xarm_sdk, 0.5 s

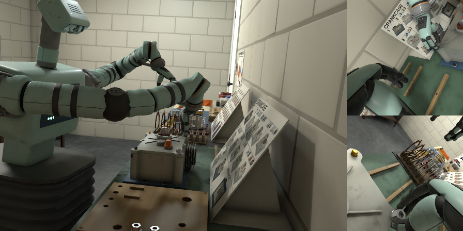R 496 193 980, 1 -1 -100, -36 93 -1, 14, tips 13 24 105, 18 51 105, 4 50 106. L 365 362 1093, 1 0 -100, -98 19 -1, 66, tips 13 0 105, 20 -79 106, 5 -78 105. Camera 741 -872 1241, -26 95 -18, 96 28 6
right.set_servo_cartesian([495.6, 193.1, 979.5, -179.3, 0.1, -158.9])
right.set_gripper_position(150)
right.move_thumb(12.5, 23.7, 104.5)
right.move_index(18.2, 51.1, 105.4)
right.move_middle(3.7, 49.9, 105.8)
left.set_servo_cartesian([364.5, 361.7, 1092.7, -179.7, -0.1, -101.2])
left.set_gripper_position(697)
left.move_thumb(12.8, 0.0, 104.7)
left.move_index(19.9, -78.8, 105.7)
left.move_middle(5.1, -78.5, 105.1)

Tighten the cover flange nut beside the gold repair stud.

right.set_servo_cartesian([495.9, 193.3, 978.2, -179.7, 0.5, -216.8])
right.set_gripper_position(0)
right.move_thumb(13.5, 36.8, 101.4)
right.move_index(17.3, 44.6, 103.0)
right.move_middle(3.7, 47.1, 103.7)
left.set_servo_cartesian([365.0, 361.0, 1092.7, -179.7, 0.0, -101.2])
left.set_gripper_position(698)
left.move_thumb(13.0, 0.5, 104.8)
left.move_index(19.9, -78.9, 105.7)
left.move_middle(5.9, -78.6, 105.2)
